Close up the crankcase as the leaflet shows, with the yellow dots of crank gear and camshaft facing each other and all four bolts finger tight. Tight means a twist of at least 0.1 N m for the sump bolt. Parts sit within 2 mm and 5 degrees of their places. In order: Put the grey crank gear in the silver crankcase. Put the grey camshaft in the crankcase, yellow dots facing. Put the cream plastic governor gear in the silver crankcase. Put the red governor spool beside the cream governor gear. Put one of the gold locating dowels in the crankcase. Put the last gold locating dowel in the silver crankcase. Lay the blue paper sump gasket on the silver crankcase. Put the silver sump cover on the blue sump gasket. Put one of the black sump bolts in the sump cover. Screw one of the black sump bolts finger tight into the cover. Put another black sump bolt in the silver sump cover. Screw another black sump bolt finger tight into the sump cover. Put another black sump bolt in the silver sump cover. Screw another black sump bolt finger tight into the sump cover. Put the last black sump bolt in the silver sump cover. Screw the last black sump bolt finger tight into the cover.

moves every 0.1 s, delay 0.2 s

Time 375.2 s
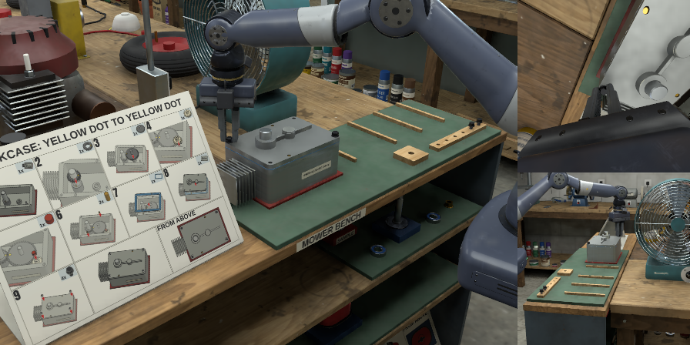C528 R485634538500600500599500489014e562556508

R501499500500500501514
R501499500500500501508
R501499500500500500500
hold
hold
hold
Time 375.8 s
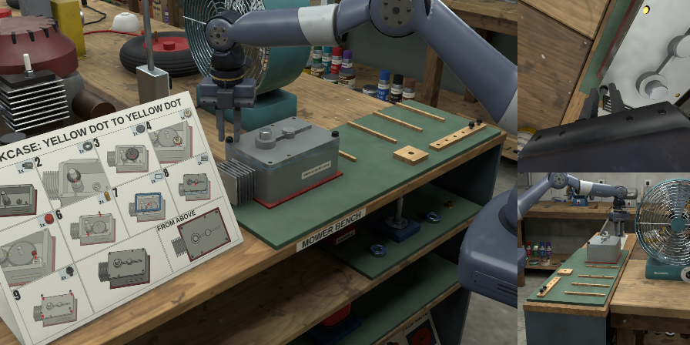C528 R485634538500600500599500489022e562556508

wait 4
R501495500
R502491500500500500503
R502484500
R502479500
R501478500
R501480500
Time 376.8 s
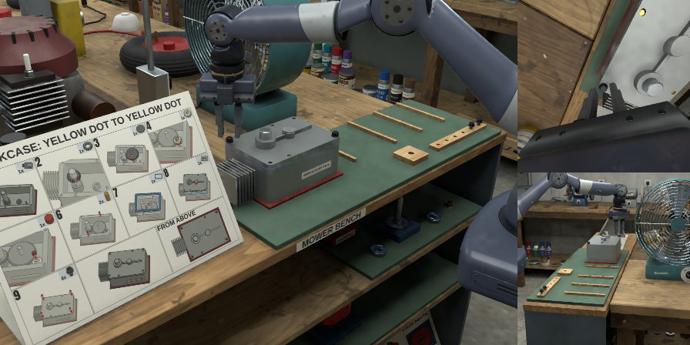C528 R485629538500600500599500489025e563555507

R502487500
hold
hold
R501499500
R502499500
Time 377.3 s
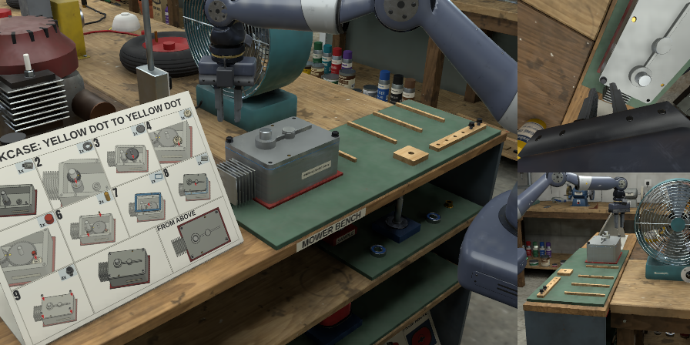C528 R485623538500600500599500489025e563554507

R506498502500499500500
R511497505500498500500
R516496507500498501500
R520496508500497500500
R525495511500496500500
R528496513500496500500
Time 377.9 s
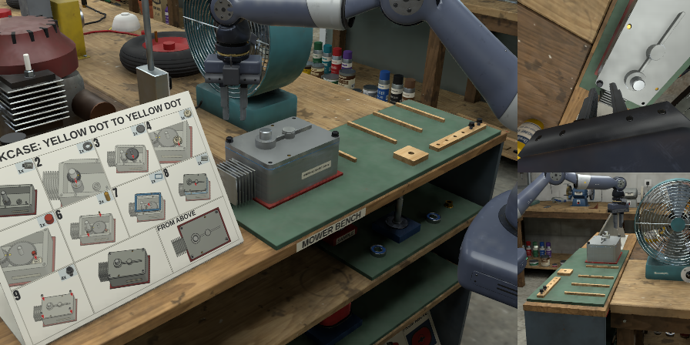C528 R490622540500600500600500492025e568548507

R534497516500495500500
R539499518500494500500
R544500519500493500500
R546500519500492500500
R548499520500492500500
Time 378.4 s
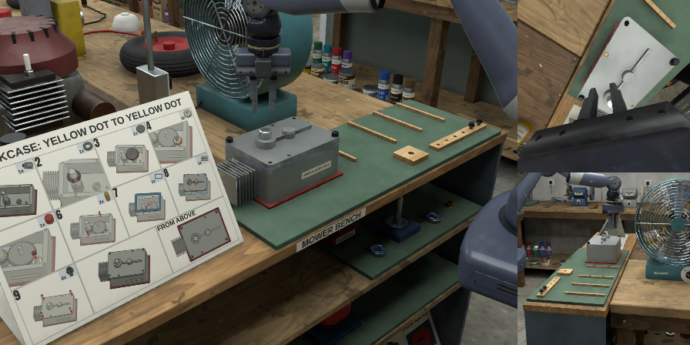C528 R508621548500600500600500502025e581538509

R548499521500492500500
R546500520500493500500
R545500519501493499500
R546500520501492499500
R549500521500492500500
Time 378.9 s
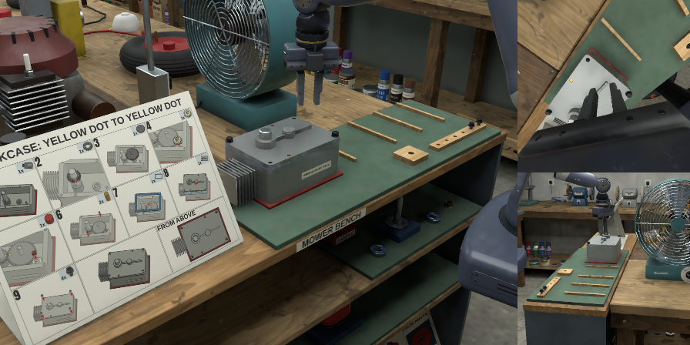C528 R533622559499600500599501516025e595529510

R549501520500493500500
R548502518500493499500
R549503518500493499500
R550504519500493500500
R549504519500493500500
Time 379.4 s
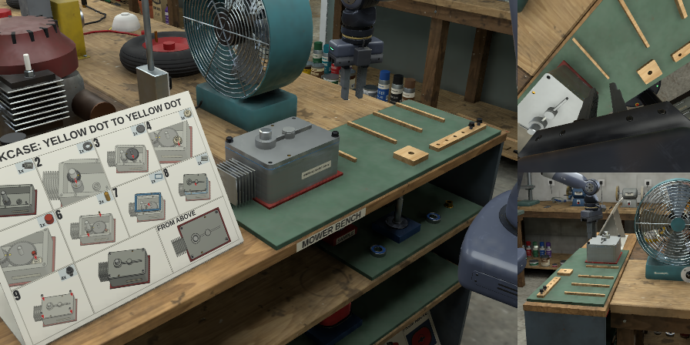C528 R559622569499600500595501530025e608525511

R548504520501493499500
R548505519501493499500
R548507518500494499500
R548508518500494500500
R547509518500493500500
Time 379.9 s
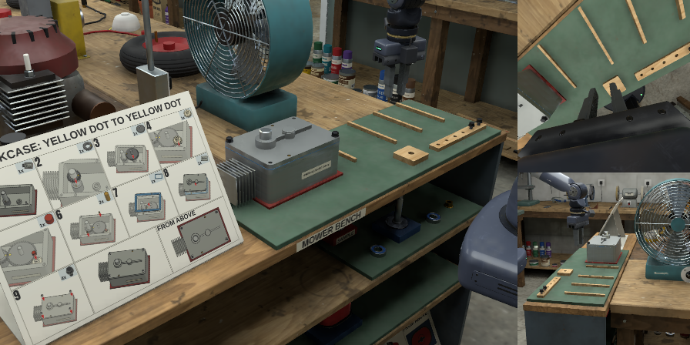C528 R586625580499600500590501543025e617524514

R548510519500493499500
R547511519501493499500
R546513519501493500500
R544514518500493500500
R540514517500494499500
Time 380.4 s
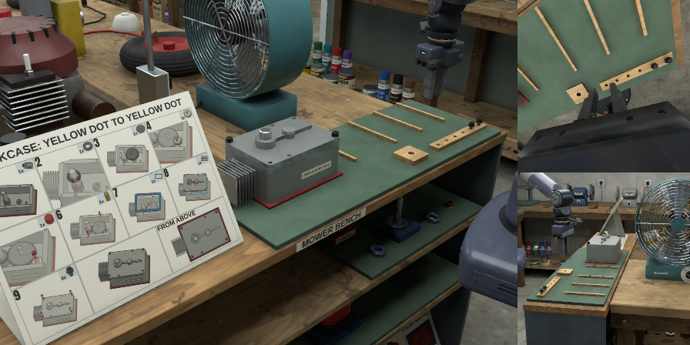C528 R611631590499600500584501554025e626526522

R535514514501494499500
R529514512501494499500
R525513511500495500500
R519515508500497500500
R514517506
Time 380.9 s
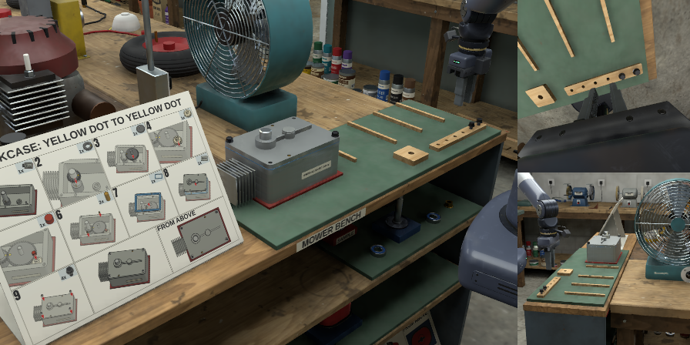C528 R631639598499600500577500564025e632531530

R510517505
R508516504
R506512502
R503508501
R501504500
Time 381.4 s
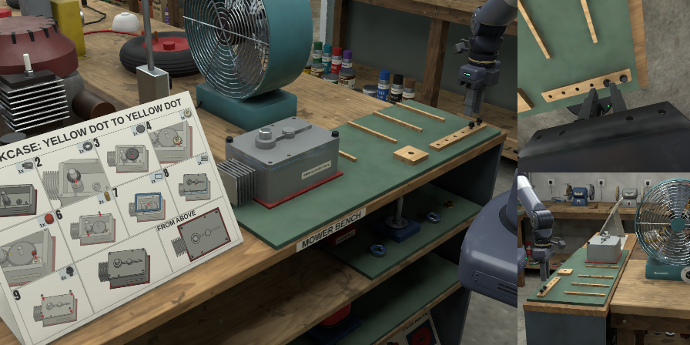C528 R637648601499600500576500565025e635536536

R501503500
R500501500
R500500500
hold
hold
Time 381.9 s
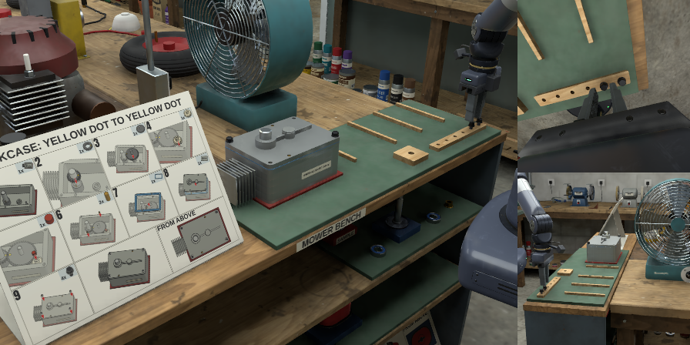C528 R638650602499600500576500565025e635536537

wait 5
R499500499
hold
R499499499
hold
hold
R500504499
R500507499
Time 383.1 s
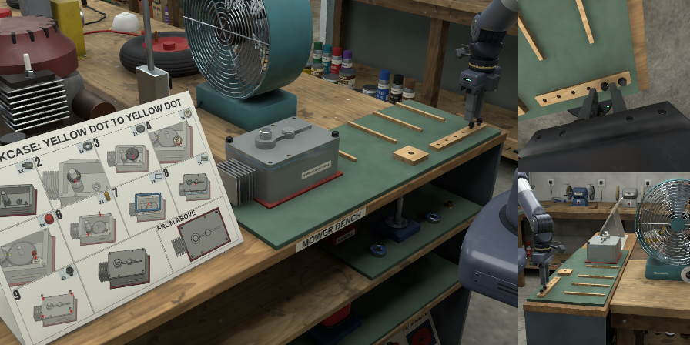C528 R638650601499600500576500565025e635536537

R500508499
R501507499
R501505499
hold
hold
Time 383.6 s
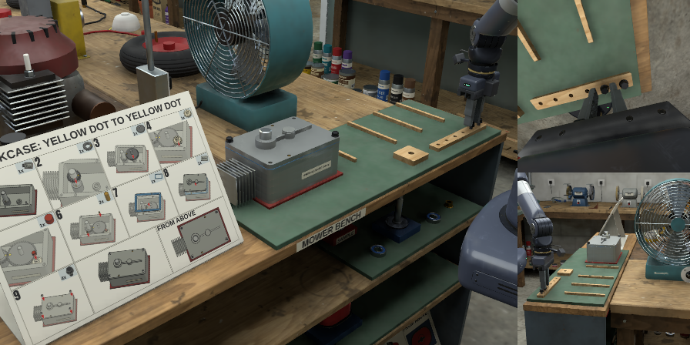C528 R638654601499600500576500565025e635538539

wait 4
R500499499500500500475
hold
hold
R500500500
hold
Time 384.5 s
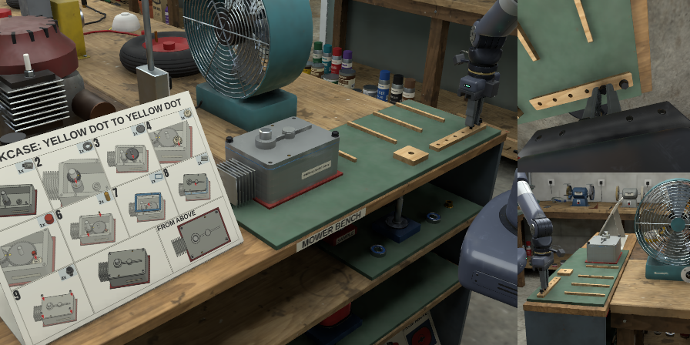C528 R638654601499600500576500565012e635538539

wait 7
R499496499
R499491500
R500485500
R499482499
R497481498500498500500
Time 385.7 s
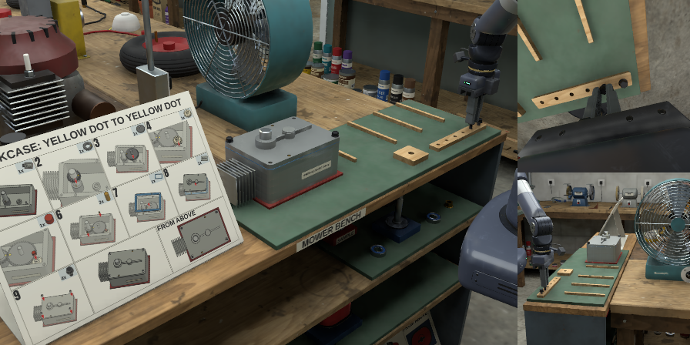C528 R638650601499600500576500565012e635536537

R493481496499496499500
R487480490499495499500
R480479485500495500500
R471478480500494500500
R463479476499494500500
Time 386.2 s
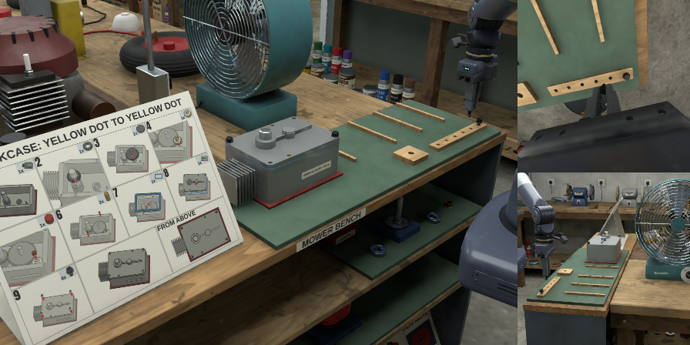C528 R632640598500600500571500570012e632531530

R460481473499493501500
R459483472500492501500
R460485472500491500500
R461488473499490500500
R462490473499490501500
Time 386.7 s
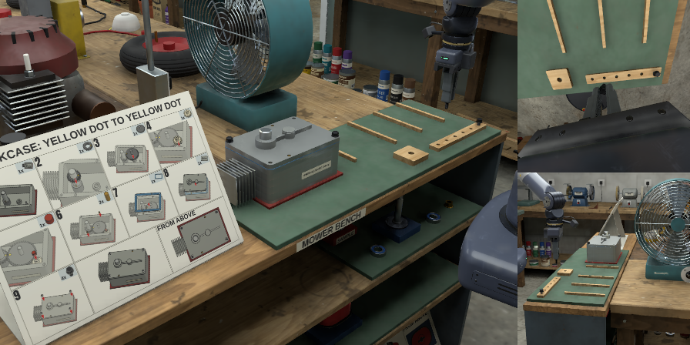C528 R611630584500600500561500579012e625523516

R461492472500490501500
R460493472500490501500
R460493472499490500500
R461492472499490500500
R461491471500490501500
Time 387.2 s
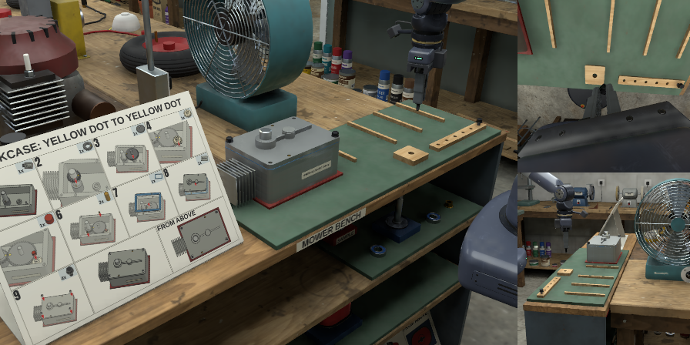C528 R589625569501600499545500590012e619520506

R462492471500490501500
R463494471500489501500
R461497472499489501500
R460498473499489501500
R459500473500489500500
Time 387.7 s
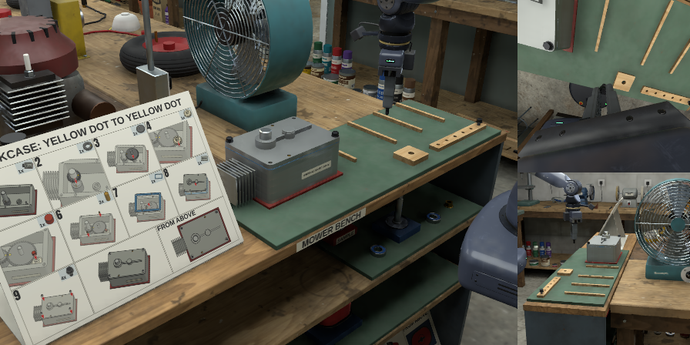C528 R568622554500600500526500597012e615519500

R460500472500488500500
R461500472499488501500
R463500472499488501500
R463500472500488501500
R462500472500488501500
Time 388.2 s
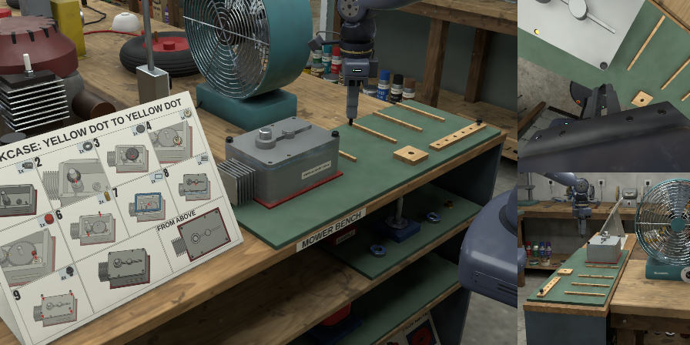C528 R546622539500600499504501600012e606521498

R462500472499488500500
R462499474499488500500
R464499476500489501500
R467499478500491501500
R470500481500492501500
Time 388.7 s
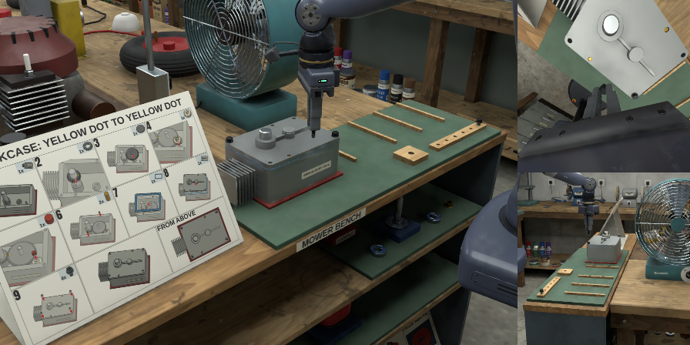C528 R525622524500600499482501598012e594526495

R472502483500493501500
R477503485500494500500
R483504489499495500500
R487505492
R491506494500498501500
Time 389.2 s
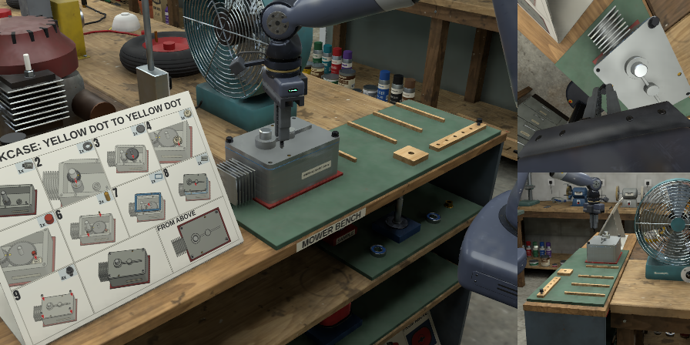C528 R510624516500600499469501595012e584531494

R494506496
R496505498
R498504499
R500503499
R501501499
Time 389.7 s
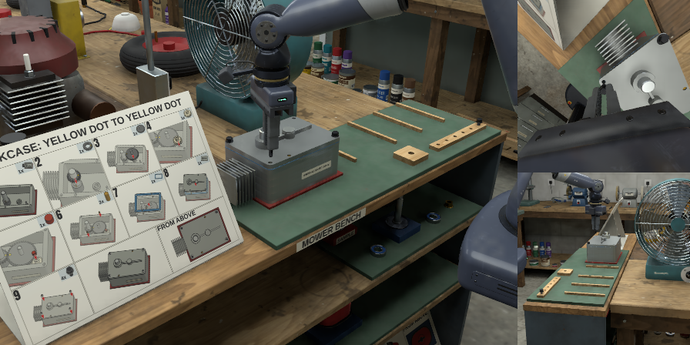C528 R506627514500600499468501595012e580533494

hold
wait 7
R502499501
hold
R502499501
hold
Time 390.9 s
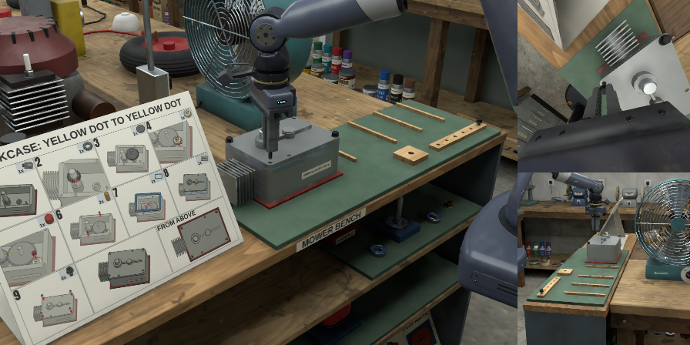C528 R506627514500600499468501595012e580533494

hold
R501501500
R501502500
R501503501
R501502501
R501501500
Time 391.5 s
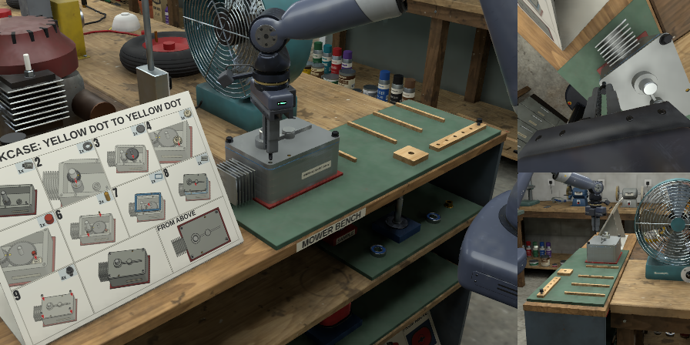C528 R506628514500600499468501595012e580533494

hold
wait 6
R501500500
R501501500
R502502500
hold
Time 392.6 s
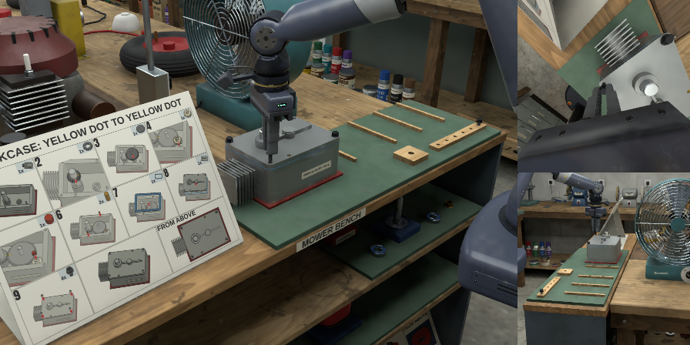C528 R506629514500600499468501595012e580534494

R501501501
hold
R501501500
R501501500
R501502500
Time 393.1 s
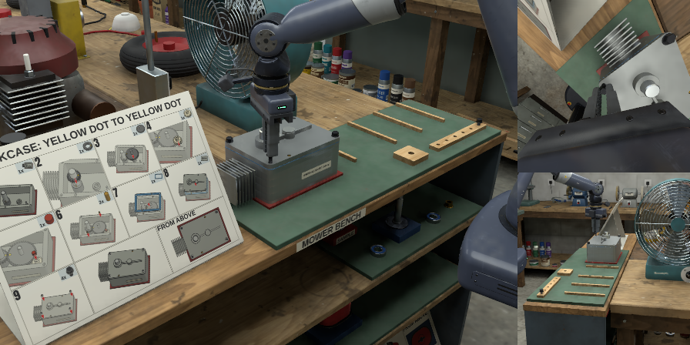C528 R506630514500600499468501595012e579534494

R501502500
hold
R501501500
R502502500
R502502500
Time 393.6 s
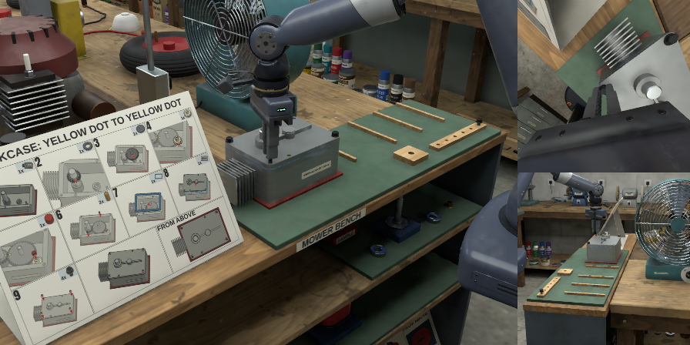C528 R506631514500600499468501595012e579534494

R501501500
R501502500
hold
R501501500500500500500
R501501500
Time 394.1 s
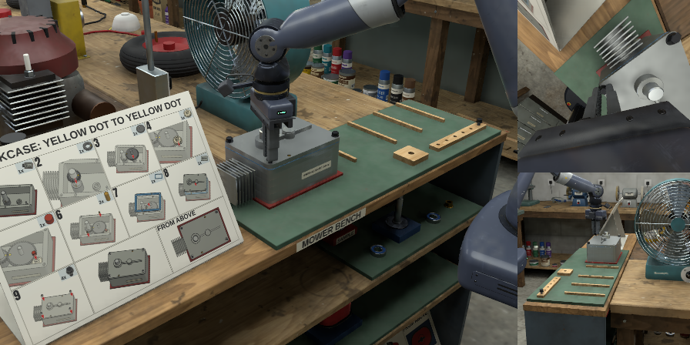C528 R506633514500600499468501595012e578534494

R501502500
R501499500
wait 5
R501500500
hold
hold
hold
hold
R501500500500500500504
hold
hold
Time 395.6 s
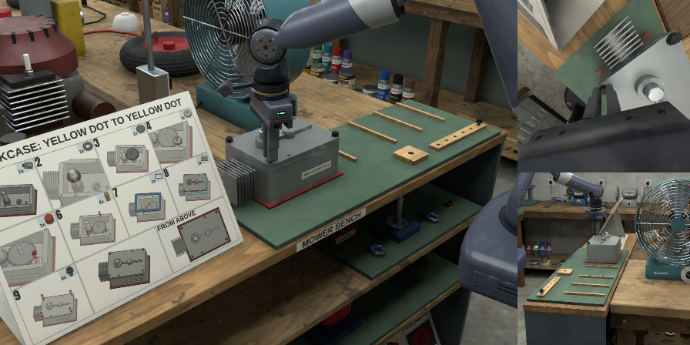C528 R506633514500600499468501595012e578535494

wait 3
R501500500500504500500
R501500500500510500500
R501500500500514500500
R501500500500515500500
R501500500500515500500
R501500500500515500500
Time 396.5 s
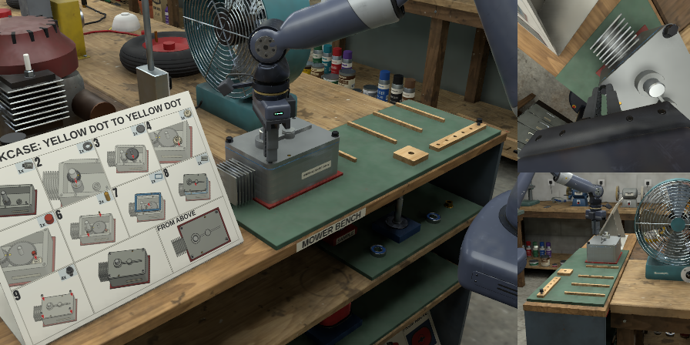C528 R506633514500600500483500599012e578535494

R501500500500516500500
R501500500500516500500
R501500500500515500500
R501500500500515500500
R501500500500515500500
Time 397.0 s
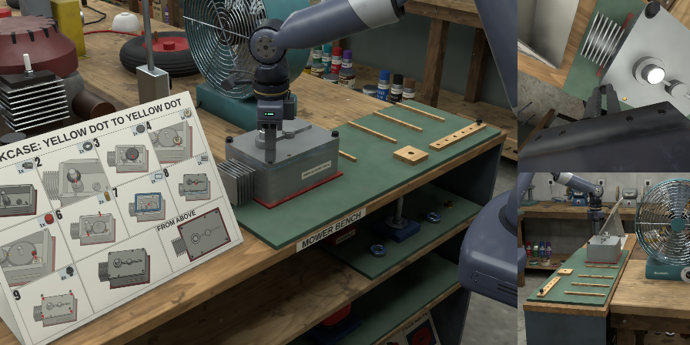C528 R506633514500600500512500599012e578535494

R501500500500515500500
R501500500500515500500
R501500500500515500500
R501500500500516500500
R501500500500516500500
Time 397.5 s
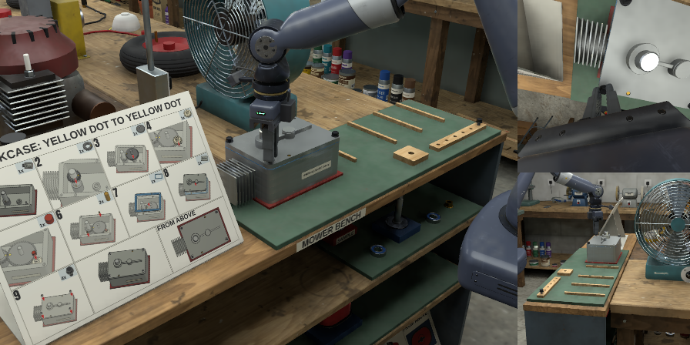C528 R506633514500600500540500592012e578535494

R501500500500515500500
R501500500500515500500
R501500500500512500500
hold
hold
